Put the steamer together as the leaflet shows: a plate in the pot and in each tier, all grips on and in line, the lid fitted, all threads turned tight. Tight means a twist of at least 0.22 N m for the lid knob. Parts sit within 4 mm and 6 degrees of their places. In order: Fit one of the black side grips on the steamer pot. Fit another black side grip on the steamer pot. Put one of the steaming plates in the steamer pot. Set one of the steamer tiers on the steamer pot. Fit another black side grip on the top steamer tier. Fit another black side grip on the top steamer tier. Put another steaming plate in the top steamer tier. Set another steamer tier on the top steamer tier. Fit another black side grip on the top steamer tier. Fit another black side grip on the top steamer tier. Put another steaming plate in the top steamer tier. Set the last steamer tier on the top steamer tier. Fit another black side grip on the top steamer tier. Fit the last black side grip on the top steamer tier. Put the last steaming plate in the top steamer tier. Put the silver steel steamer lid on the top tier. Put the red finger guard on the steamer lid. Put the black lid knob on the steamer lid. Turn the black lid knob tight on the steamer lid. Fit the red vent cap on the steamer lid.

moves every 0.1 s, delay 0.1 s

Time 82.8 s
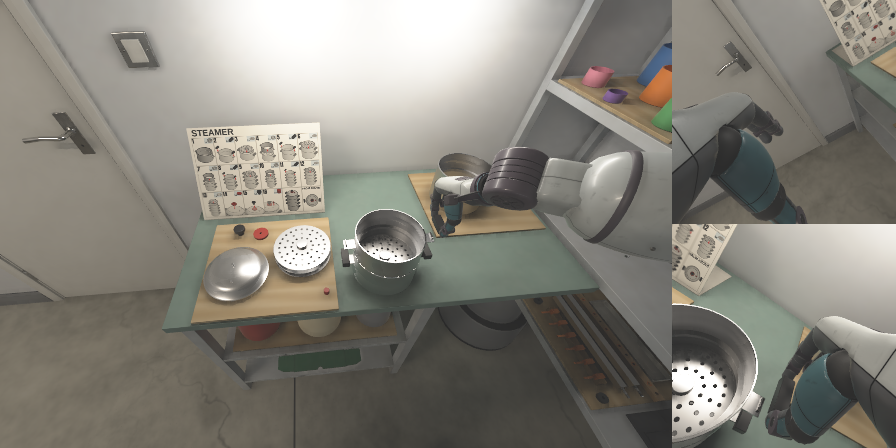C547 R567626370501600501490499599028t522525653i522591655m509556578e662555275 L321606306500600500514500401119t521514652i530370654m506370654e338561168 E492547

R500500500500500501500
hold
hold
R493505496
R488509493
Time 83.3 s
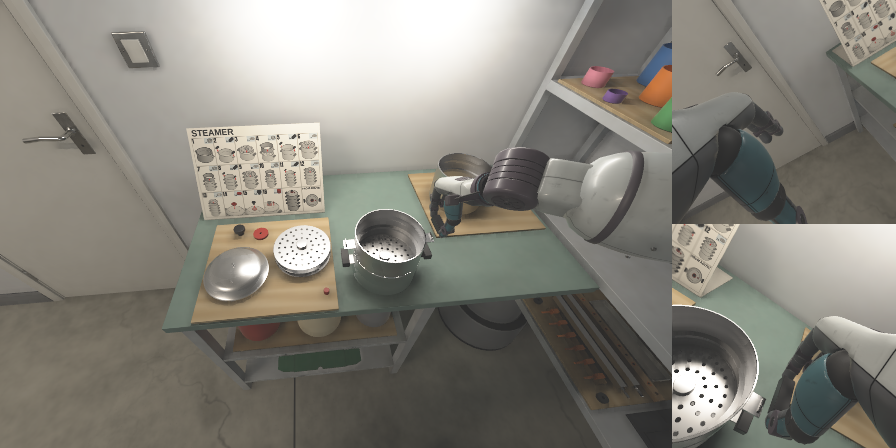C547 R566627370500600501490499599028t522525653i522591655m509556578e662555275 L321606307500600500514500401119t521514652i530370654m506370654e338561168 E492547

R489512493
R495511497
R499510500
R501508500
R500505500
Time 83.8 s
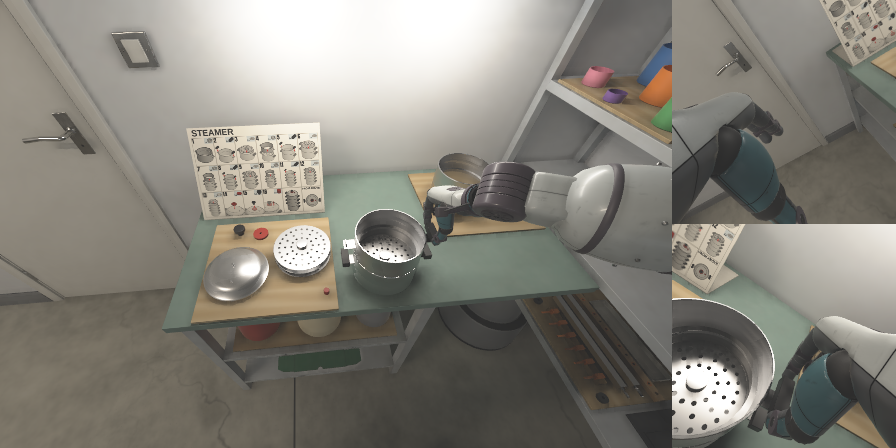C547 R563632368500600501490499599028t523525653i522591655m509556578e661558277 L321606307500600500514500401119t521514652i530370654m506370654e338561168 E492547

hold
hold
hold
hold
hold
R500499500
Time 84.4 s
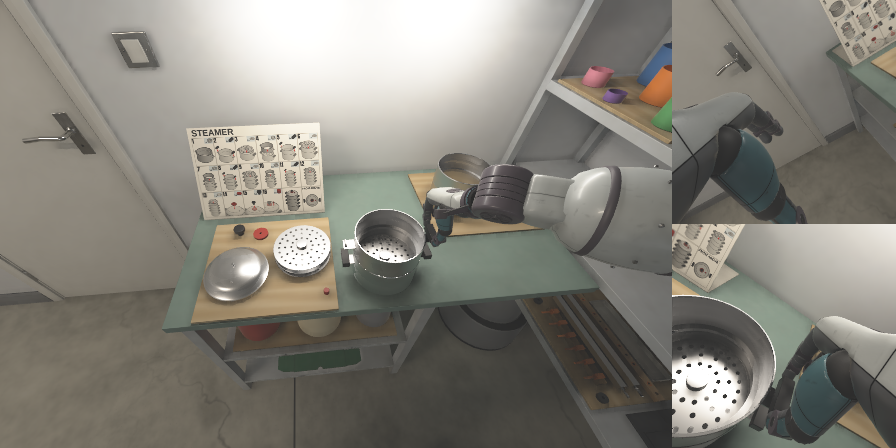C547 R563633368500600501490499599028t522525653i522591655m509556578e660558277 L321606307500600500514500401119t521514652i530370654m506370654e338561168 E492547

hold
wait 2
R501502500
R501505500
R500507500
R500507500
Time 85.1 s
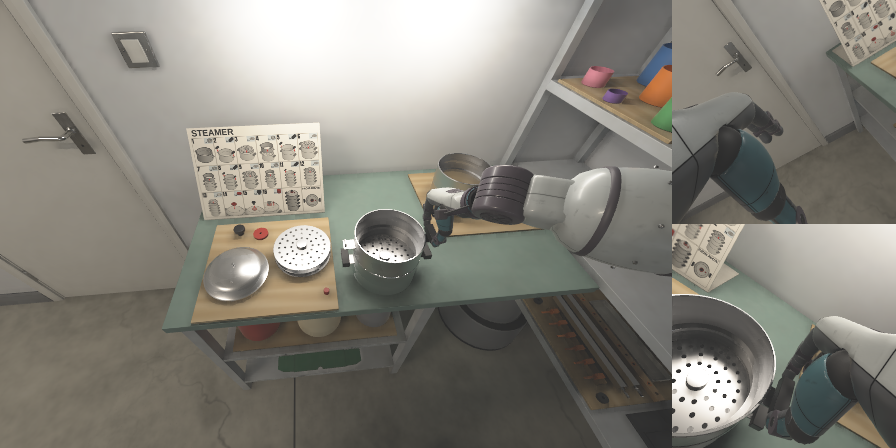C547 R563634368500600501490499599028t523525653i522591655m509556578e660558277 L321606307500600500514500401119t521514652i530370654m506370654e338561168 E492547

hold
Rt501524495
R500503500
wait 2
R500501500
R500500500t501518496i503482496
Rt500506499i501494499
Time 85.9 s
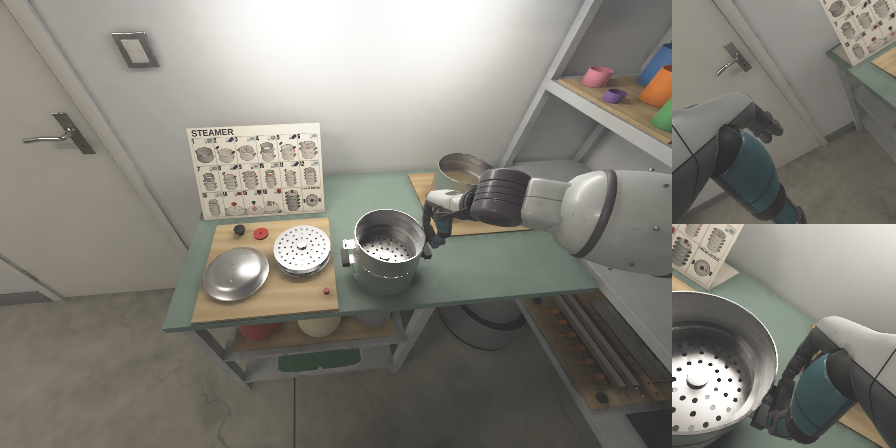C547 R563635368500600501490499599028t522524653i522591655m509556578e660559277 L321606307500600500514500401119t521514652i530370654m506370654e338561168 E492547

R500500500t500499500i500501500
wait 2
Rt500499500i500501500
Rt500497500i499502500
Rt500494500i500507500m500499504
Rt500493500i500507500m500498508
Rt499496500i500504500m500498509
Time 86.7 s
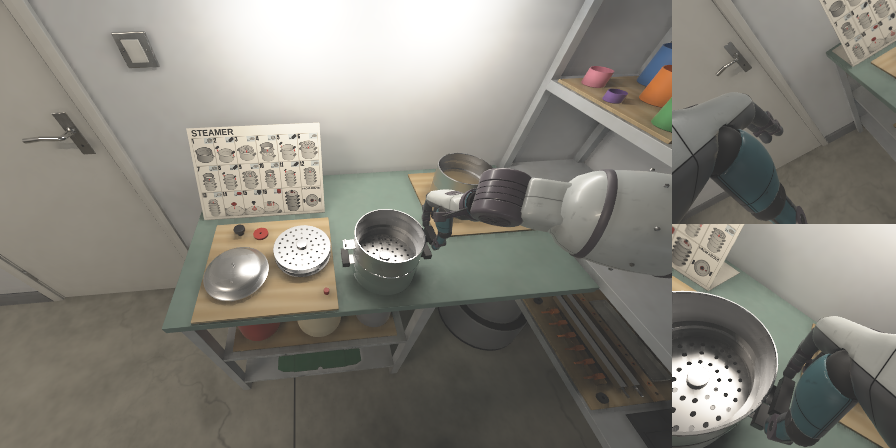C547 R563635368500600501490499599040t522516653i521599655m509554584e660559277 L321606307500600500514500401119t521514652i530370654m506370654e338561168 E492547

Rm500500509
hold
Rt500501500m500501504
Rm500500502
hold
hold
